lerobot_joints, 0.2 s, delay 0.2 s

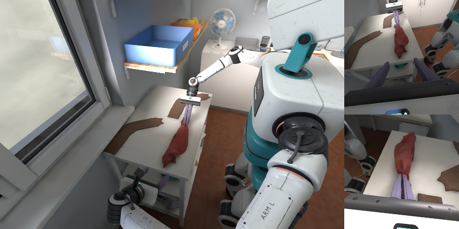R joints 70 55 -104 85 -40 47 -97, 446 -164 803, -3 74 -67, 100 4 0, 5. L joints 63 66 -81 80 -44 70 -95, 455 261 889, -3 -78 -62, -100 3 1, 84. Torso joints 378. Base. Camera 254 578 1545, 27 -70 -66, -94 -34 -2
{"right_j1.pos": 70.3, "right_j2.pos": 54.8, "right_j3.pos": -104.2, "right_j4.pos": 84.7, "right_j5.pos": -40.2, "right_j6.pos": 47.3, "right_j7.pos": -96.7, "right_grip.pos": 4, "left_j1.pos": 63.0, "left_j2.pos": 65.8, "left_j3.pos": -80.6, "left_j4.pos": 80.1, "left_j5.pos": -43.6, "left_j6.pos": 69.8, "left_j7.pos": -95.4, "left_grip.pos": 65, "t1.pos": 378.4, "forward.pos": 0.0, "left.pos": 0.0, "turn_left.pos": 0.0}

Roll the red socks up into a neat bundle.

{"right_j1.pos": 71.7, "right_j2.pos": 55.1, "right_j3.pos": -105.0, "right_j4.pos": 85.7, "right_j5.pos": -41.7, "right_j6.pos": 47.1, "right_j7.pos": -94.7, "right_grip.pos": 2, "left_j1.pos": 63.0, "left_j2.pos": 65.9, "left_j3.pos": -80.6, "left_j4.pos": 80.2, "left_j5.pos": -43.6, "left_j6.pos": 69.8, "left_j7.pos": -95.4, "left_grip.pos": 65, "t1.pos": 378.2, "forward.pos": 0.0, "left.pos": 0.0, "turn_left.pos": 0.0}
